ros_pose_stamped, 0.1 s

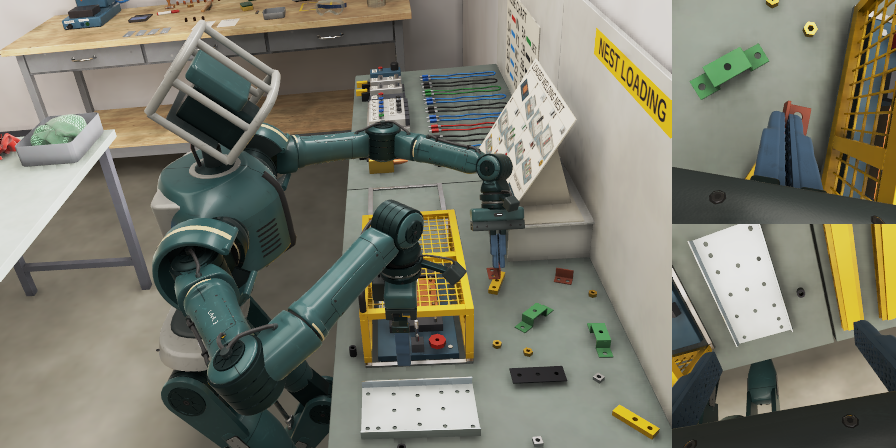R 400 -301 265, 0 0 -100, 0 -100 0, 110. L 589 93 118, 2 -46 -89, -100 -6 1, 2. Base. Camera 457 -1114 986, -15 84 -52, 99 11 -11
right_pose: {position: {x: 0.4003, y: -0.3013, z: 0.2648}, orientation: {x: -1.000, y: 0.000, z: -0.001, w: 0.000}}
right_gripper: {position: 0.1100}
left_pose: {position: {x: 0.5893, y: 0.0933, z: 0.1181}, orientation: {x: 0.708, y: -0.664, z: 0.171, w: 0.168}}
left_gripper: {position: 0.0020}
base: {forward: 0.0000, left: 0.0000, turn_left: 0.000}

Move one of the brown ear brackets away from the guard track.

right_pose: {position: {x: 0.4002, y: -0.3013, z: 0.2644}, orientation: {x: -1.000, y: 0.000, z: 0.000, w: 0.000}}
left_pose: {position: {x: 0.5927, y: 0.0886, z: 0.0871}, orientation: {x: 0.708, y: -0.664, z: 0.172, w: 0.168}}
left_gripper: {position: 0.0000}
base: {forward: -0.0002, left: 0.0000, turn_left: 0.000}
